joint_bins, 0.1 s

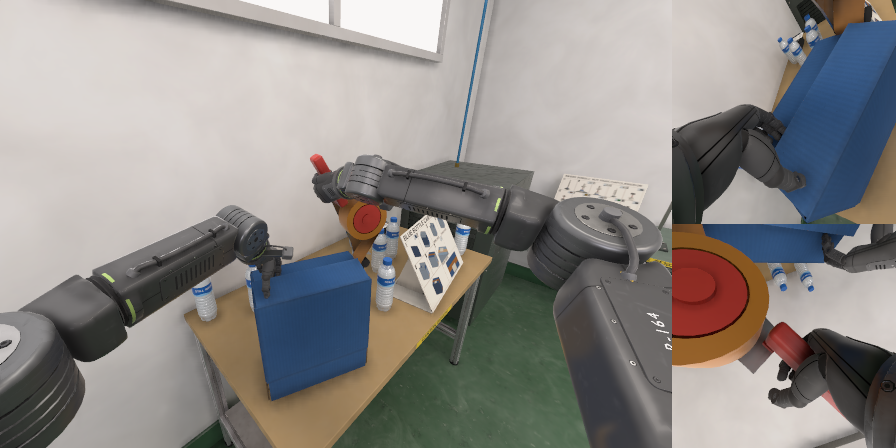R joints 116 48 -105 87 50 -39 -64, 720 -283 518, 89 -44 11, 41 70 -59, 0, tips 9 16 104, 17 30 86, 4 24 67, -7 21 69, -17 27 73. L joints 98 -5 -95 46 82 -59 29, 659 -105 314, -1 1 -100, -90 44 1, 57, tips 11 -3 104, 17 -73 105, 4 -73 105, -10 -74 102, -23 -76 92. Torso joints 719. Base. Head -23 24. Camera 137 -40 684, 84 -36 -40, -39 -92 0

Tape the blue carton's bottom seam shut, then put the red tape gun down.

128 125 127 129 125 126 129 2 128 128 128 128 128 128 128 128 128 128 128 128 128 128 128 128 128 128 128 128 128 128 173 128 128 128 128 128 128 128 128 128 128 128 128 128 128 128 128 128 128 128 128 128
